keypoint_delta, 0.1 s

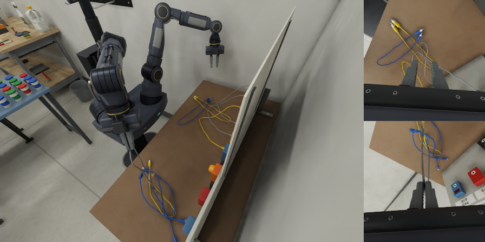R -204 460 297, 5 94 -34, 99 0 15, 4. L 178 595 989, 1 95 -30, 100 0 3, 25. Base. Camera 1652, -5 76 65, 100 6 0

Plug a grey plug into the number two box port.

R500462503504498495495498493 L500500500 B500500500
